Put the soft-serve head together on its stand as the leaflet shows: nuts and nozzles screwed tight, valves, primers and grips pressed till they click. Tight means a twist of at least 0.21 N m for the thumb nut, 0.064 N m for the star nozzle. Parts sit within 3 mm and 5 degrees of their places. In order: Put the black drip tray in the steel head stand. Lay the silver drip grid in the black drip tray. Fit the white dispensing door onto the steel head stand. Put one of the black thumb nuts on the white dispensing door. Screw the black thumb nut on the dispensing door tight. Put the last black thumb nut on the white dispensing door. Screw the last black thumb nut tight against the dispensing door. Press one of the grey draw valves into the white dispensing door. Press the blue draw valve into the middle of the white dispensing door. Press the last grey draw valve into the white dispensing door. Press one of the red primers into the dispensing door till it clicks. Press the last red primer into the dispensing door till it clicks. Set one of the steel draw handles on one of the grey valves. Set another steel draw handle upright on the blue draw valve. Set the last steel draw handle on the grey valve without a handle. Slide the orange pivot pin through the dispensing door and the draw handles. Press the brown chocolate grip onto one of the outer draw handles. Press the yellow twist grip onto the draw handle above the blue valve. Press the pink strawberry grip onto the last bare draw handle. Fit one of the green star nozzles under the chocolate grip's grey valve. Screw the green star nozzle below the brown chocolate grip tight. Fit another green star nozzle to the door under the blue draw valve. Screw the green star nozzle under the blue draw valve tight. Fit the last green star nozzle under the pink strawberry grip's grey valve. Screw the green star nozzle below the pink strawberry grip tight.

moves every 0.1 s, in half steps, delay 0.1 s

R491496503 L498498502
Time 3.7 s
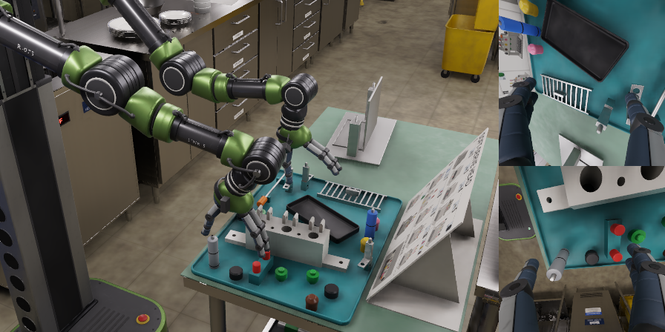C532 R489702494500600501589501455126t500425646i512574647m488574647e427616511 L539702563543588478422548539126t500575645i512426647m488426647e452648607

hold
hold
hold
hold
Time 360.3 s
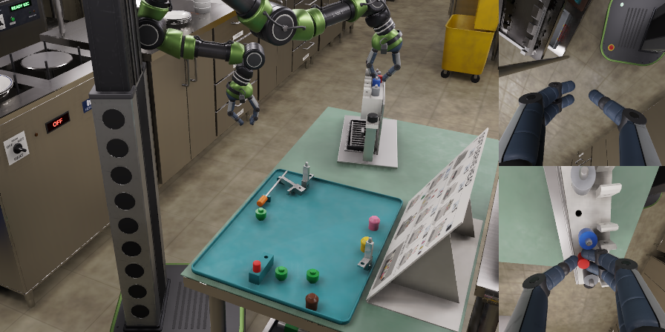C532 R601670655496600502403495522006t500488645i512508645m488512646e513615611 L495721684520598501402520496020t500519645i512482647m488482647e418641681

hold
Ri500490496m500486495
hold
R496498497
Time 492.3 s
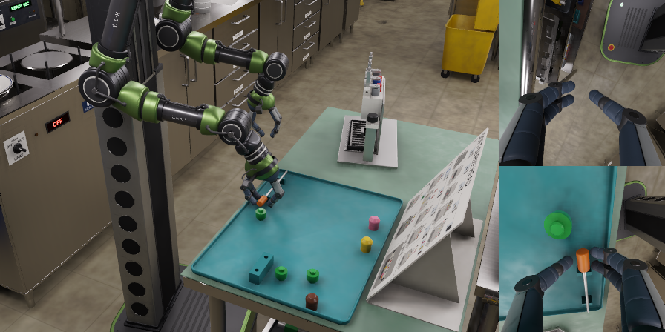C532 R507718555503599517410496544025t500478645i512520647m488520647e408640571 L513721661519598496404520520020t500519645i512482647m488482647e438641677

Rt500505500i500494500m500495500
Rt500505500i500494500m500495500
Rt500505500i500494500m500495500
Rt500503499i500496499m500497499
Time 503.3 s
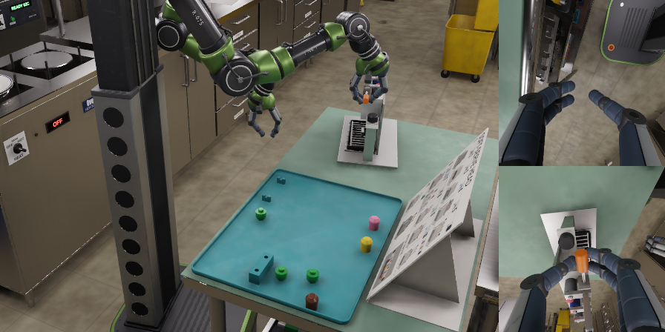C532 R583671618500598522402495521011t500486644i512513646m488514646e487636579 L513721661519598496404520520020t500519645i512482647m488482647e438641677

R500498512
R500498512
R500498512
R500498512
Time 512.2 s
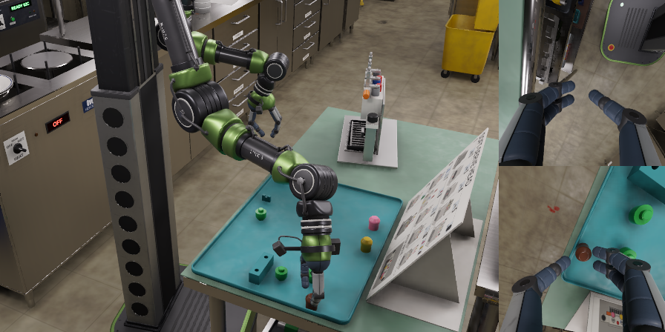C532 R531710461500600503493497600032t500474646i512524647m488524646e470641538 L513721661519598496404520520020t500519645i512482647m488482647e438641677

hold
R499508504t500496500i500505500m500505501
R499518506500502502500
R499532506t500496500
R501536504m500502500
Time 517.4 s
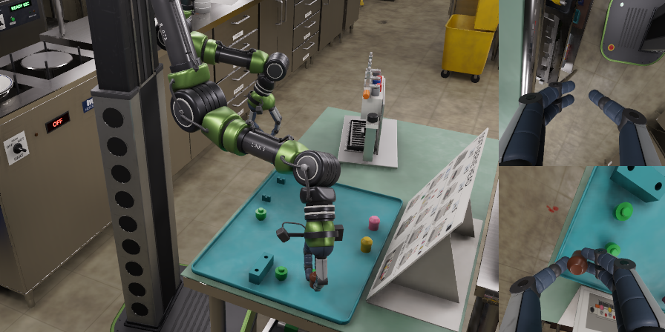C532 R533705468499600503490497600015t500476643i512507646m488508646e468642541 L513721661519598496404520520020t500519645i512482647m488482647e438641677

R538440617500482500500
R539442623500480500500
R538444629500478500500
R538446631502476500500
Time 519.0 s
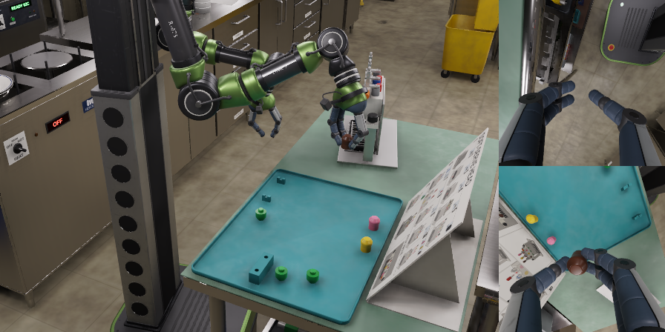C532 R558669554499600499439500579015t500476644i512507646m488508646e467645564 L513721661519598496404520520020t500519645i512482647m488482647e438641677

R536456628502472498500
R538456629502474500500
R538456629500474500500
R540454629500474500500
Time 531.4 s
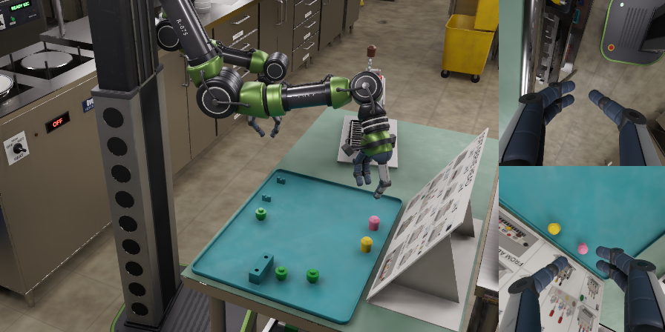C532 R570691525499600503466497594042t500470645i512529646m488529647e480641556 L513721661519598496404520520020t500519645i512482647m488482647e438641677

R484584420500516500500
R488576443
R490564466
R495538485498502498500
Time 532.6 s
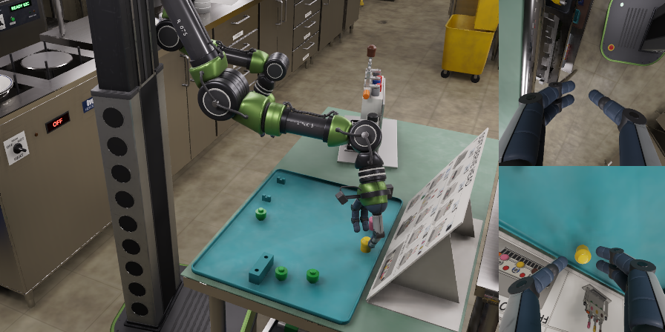C532 R567711509499600503476497597042t500470645i512529646m488529647e483639551 L513721661519598496404520520020t500519645i512482647m488482647e438641677

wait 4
R500498502
hold
hold
hold
R500508502
R502520502500500502500
R504530503
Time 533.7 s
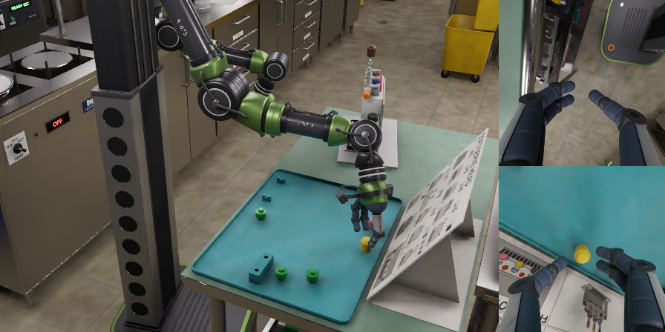C532 R568711509499600503476497597042t500470645i512529646m488529647e483639551 L513721661519598496404520520020t500519645i512482647m488482647e438641677

R506536503
R504532503
R502522502
R500512502
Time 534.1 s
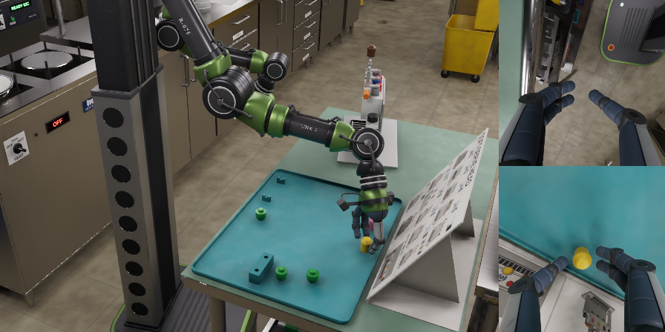C532 R569716509498600503476496597042t500470645i512529646m488529647e486637550 L513721661519598496404520520020t500519645i512482647m488482647e438641677

R498504502
hold
hold
Rt500504500i500496500m500496500
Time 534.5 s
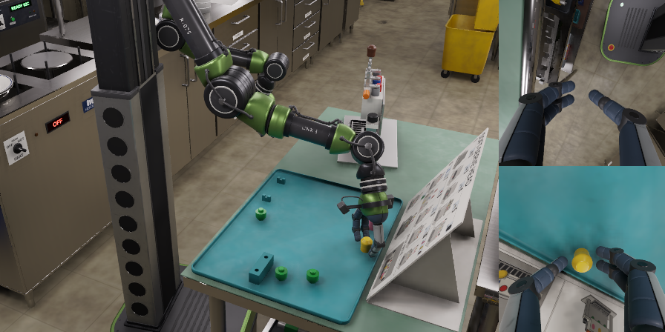C532 R569718509498600503476497597042t500470645i512529646m488529647e486637550 L513721661519598496404520520020t500519645i512482647m488482647e438641677

Rt500505500m500495500
Rt500505500i500496500m500495500
Rt500505500i500496500m500495500
Rt500505500i500496500m500495500
Rt500505500i500496500m500495500
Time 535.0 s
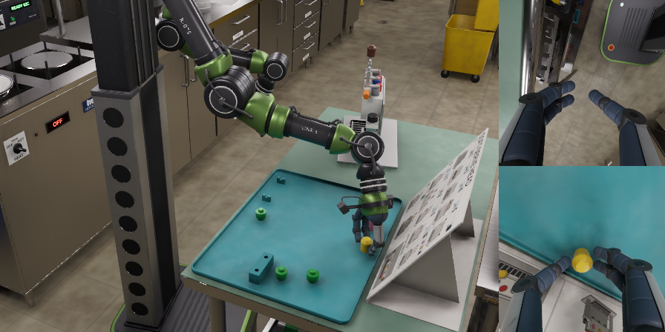C532 R569718509498600503476497597031t500476645i512524646m488523647e486637550 L513721661519598496404520520020t500519645i512482647m488482647e438641677

Rt500505500i500496500m500495500
Rt500505500i500496500m500495500
Rt500505500i500496500m500495500
Rt500502500i500496500m500495500
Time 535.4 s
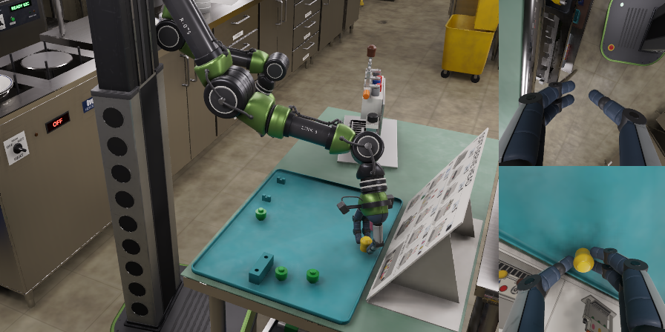C532 R569718509498600503476497597020t500482646i512520646m488517647e486637550 L513721661519598496404520520020t500519645i512482647m488482647e438641677

Rt500504498i500498499m500497499
Rt500512495i500492497m500491496
R498498500t500520491i500486495m500486494
R498490500t500521490i500483494m500484493
R498480500
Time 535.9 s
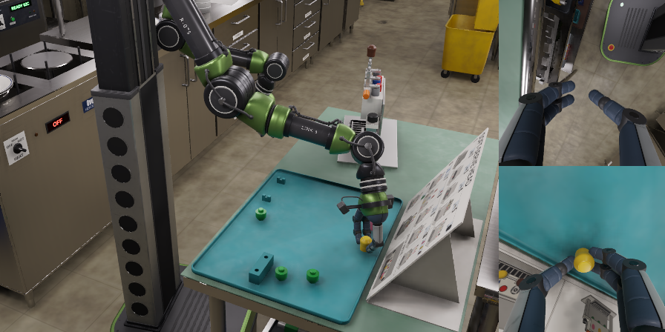C532 R569718509498600503476497597015t500484645i512519646m488515646e486637550 L513721661519598496404520520020t500519645i512482647m488482647e438641677

R498464500i500482493
R498454502t500518492
R498460502
hold
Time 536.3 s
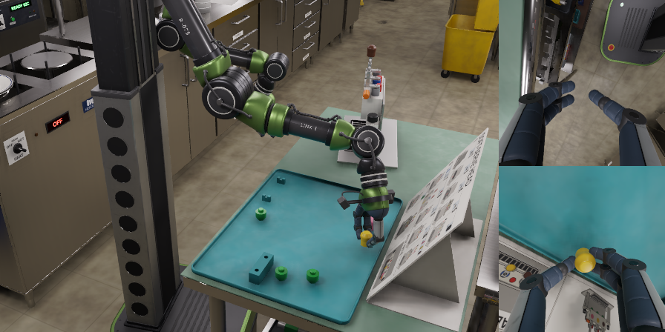C532 R569713509498600503476497597014t500486644i512519646m488515646e485638550 L513721661519598496404520520020t500519645i512482647m488482647e438641677

hold
hold
hold
hold
hold
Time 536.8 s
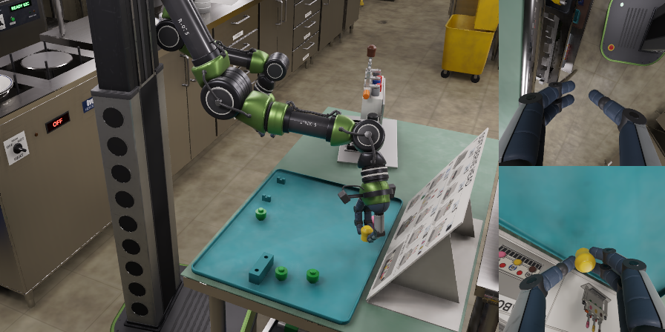C532 R569711509498600503476497597014t500486644i512519646m488515646e484638550 L513721661519598496404520520020t500519645i512482647m488482647e438641677

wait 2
R500480512
R503460529500496500500
R508440556500492500500
R512428579500488500500
R517424600502484500500
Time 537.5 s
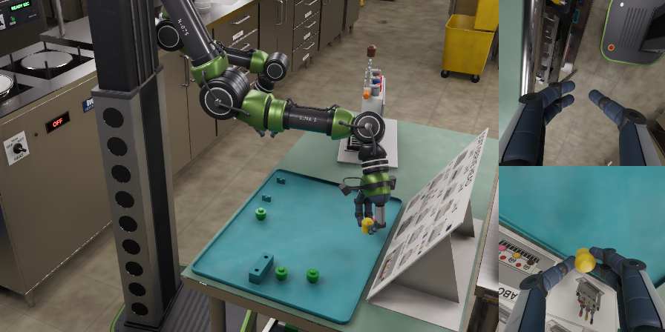C532 R569706513498600503474497597014t500486644i512519646m488515646e483639552 L513721661519598496404520520020t500519645i512482647m488482647e438641677

R516424613502482500500
R518426617502480500500
R520428617502480500500
R520428617502478500500
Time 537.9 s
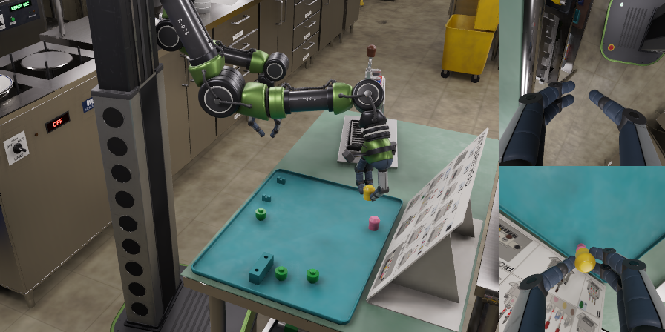C532 R572693531498600503465496594014t500486644i512519646m488515646e481640558 L513721661519598496404520520020t500519645i512482647m488482647e438641677

R519428619502478500500
R517428621504476501500
R515430621504476501500
R515436621504476501500
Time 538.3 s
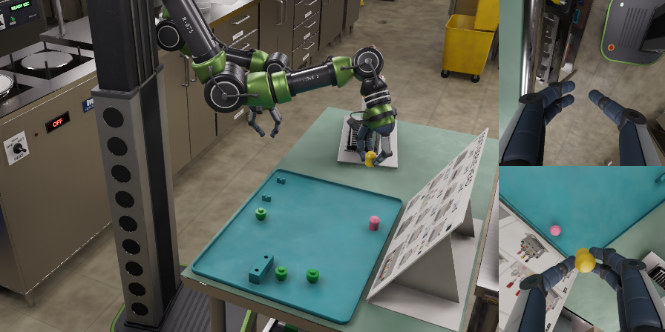C532 R576681552498600503453496588014t500486644i512519646m488515646e483639564 L513721661519598496404520520020t500519645i512482647m488482647e438641677

R515438621502476500500i500481492
R517438619502476500500
R518434617502474500500
R519434619502474502500
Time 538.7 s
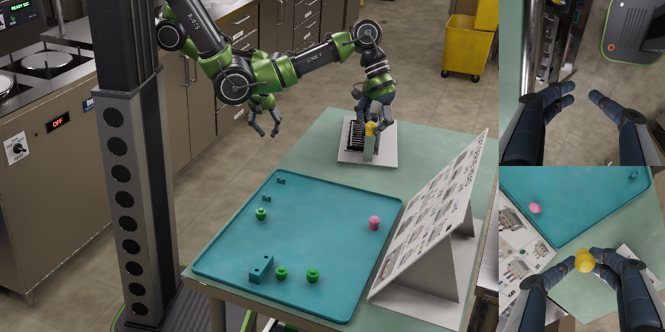C532 R579670572497600504441495580014t500486644i512519646m488515646e488637570 L513721661519598496404520520020t500519645i512482647m488482647e438641677

R519434621502474502500
R521434624502476502500
R520434626504476501500
R520434626504478501500
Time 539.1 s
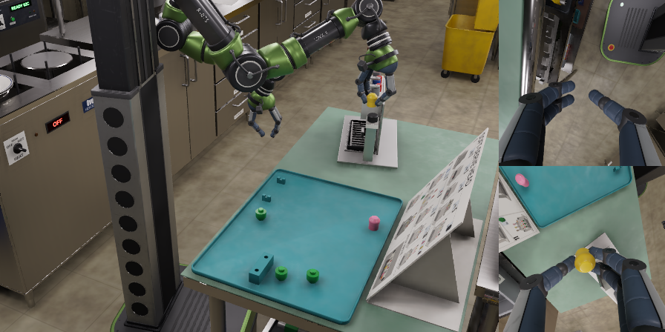C532 R582659593495600504429494570014t500486644i512519646m488514646e495632579 L513721661519598496404520520020t500519645i512482647m488482647e438641677

R521436624502478500500
R521440624502478500500t500517493m500484494
R522446626502478500500
R521452630502480500500
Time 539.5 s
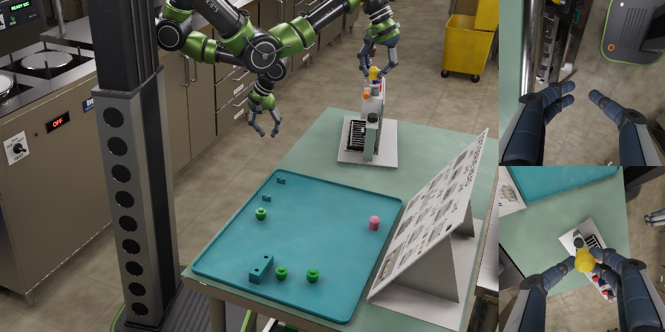C532 R586648615494600504421493560014t500485644i512519646m488514646e502623589 L513721661519598496404520520020t500519645i512482647m488482647e438641677

R521460630502480500500
R519474623502482498500
R512490612502484498500
R508512583
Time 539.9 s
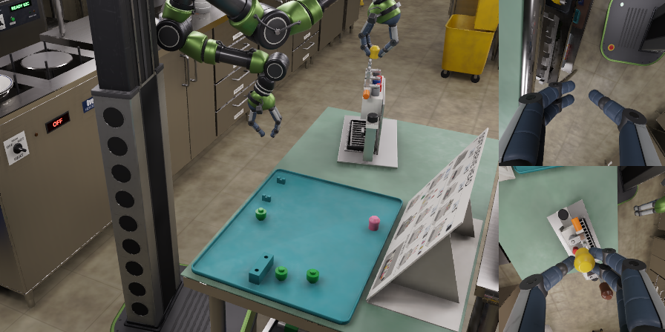C532 R590642637493600504414492550014t500485644i512518646m488514646e508612601 L513721661519598496404520520020t500519645i512482647m488482647e438641677

R503528551
R500526522
hold
hold
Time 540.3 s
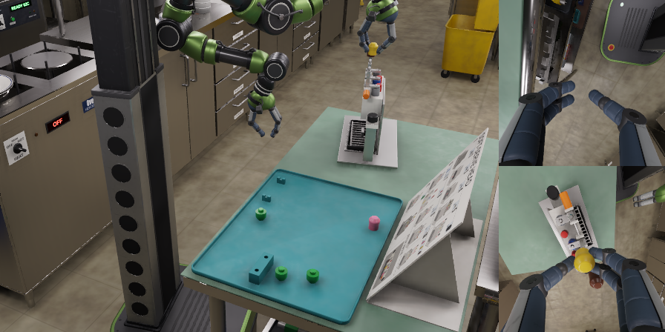C532 R592645649493600504412492547014t500485644i512518646m488514646e510606607 L513721661519598496404520520020t500519645i512482647m488482647e438641677

R496500499
hold
hold
hold
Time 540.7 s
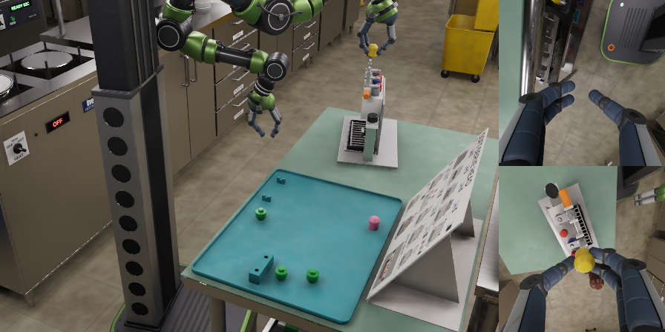C532 R592646649493600504412492547014t500485644i512518646m488514646e509606607 L513721661519598496404520520020t500519645i512482647m488482647e438641677

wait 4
R497498495
hold
hold
hold
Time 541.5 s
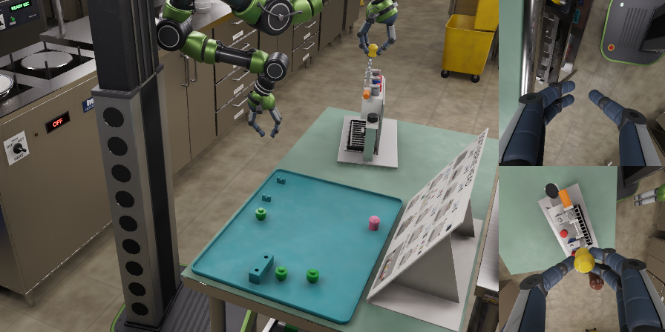C532 R592646649493600504412492547014t500485644i512518646m488514646e509606607 L513721661519598496404520520020t500519645i512482647m488482647e438641677

hold
R494502501
R491506504500500502500
R489508506498502502500
R491510506
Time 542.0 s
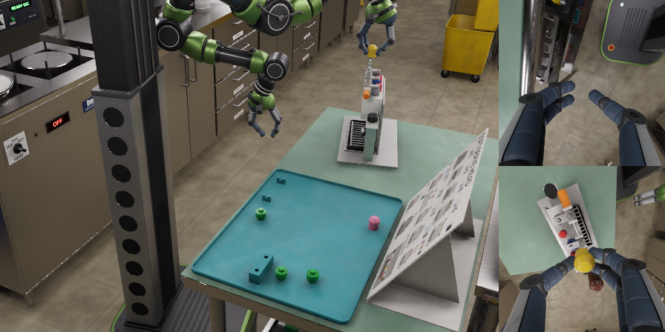C532 R591647649493600504412492547014t500485644i512518646m488514646e509607607 L513721661519598496404520520020t500519645i512482647m488482647e438641677

R495510503
R498512502
R498512500
R496512497
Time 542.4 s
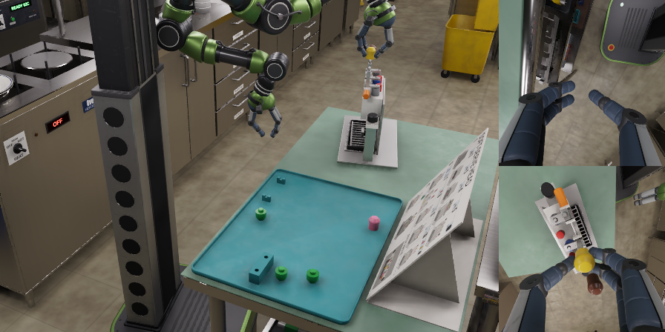C532 R591649650492600503412492548014t500485644i512518646m488514646e509606608 L513721661519598496404520520020t500519645i512482647m488482647e438641677

R496512497
R496512497
R496512499
R496512499
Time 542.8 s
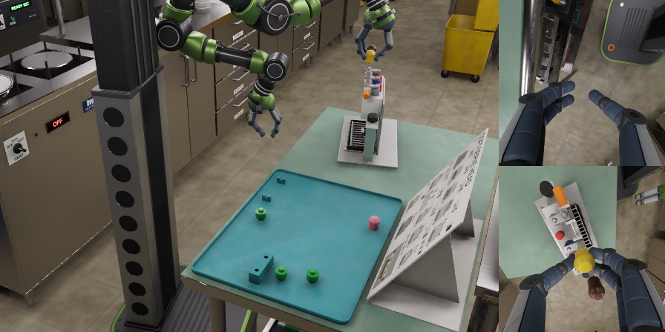C532 R591651650492600503412492548014t500485644i512518646m488514646e509607607 L513721661519598496404520520020t500519645i512482647m488482647e438641677

R496512499
R496512499
R496516499
R494520499
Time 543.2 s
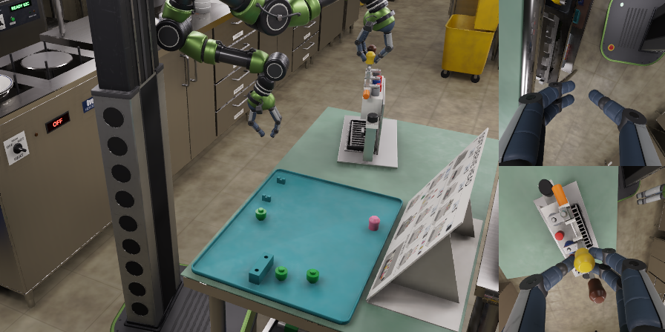C532 R591652650493600503412492548014t500485644i512518646m488513646e509607607 L513721661519598496404520520020t500519645i512482647m488482647e438641677

R494524499
R496498499
Ri500481492m500490495
Rm500492496
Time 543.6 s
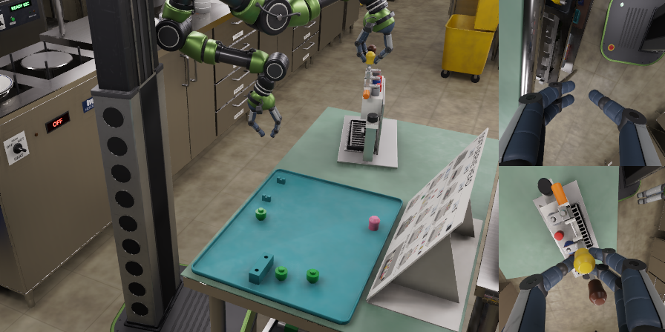C532 R591653650493600503412492547011t500485644i512518645m488510645e509606608 L513722661519598496404520520020t500519645i512482647m488482647e438641677

hold
hold
hold
R494494499
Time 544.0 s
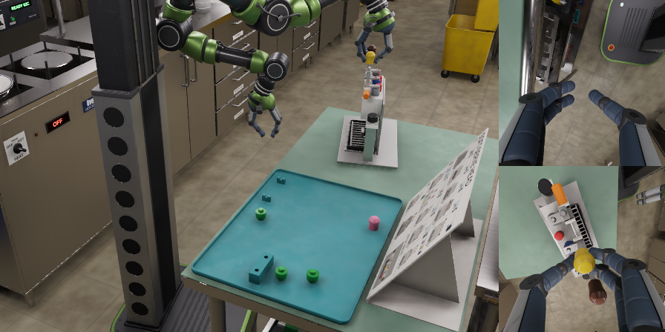C532 R591653650493600503412492547011t500485644i512518645m488510645e509607607 L513721661519598496404520520020t500519645i512482647m488482647e438641677

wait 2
Rt500513495i500485494m500494497
Rt500504498i500495498m500498499
Rt500499500i500501500m500501500
Rt500498500i500502500m500502500
Rt500497500i500503500m500503500
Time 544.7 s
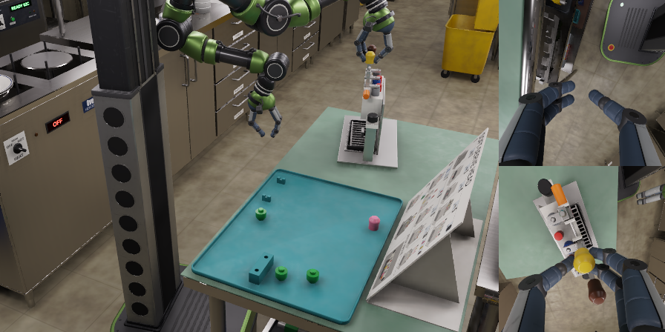C532 R590653650493600503412492547014t500484644i512519646m488511645e508607607 L513721661519598496404520520020t500519645i512482647m488482647e438641677

Rt500496500i500504500m500504500
Rt500492501i500507501m500512501
Ri500505501
Ri500502501m500509501
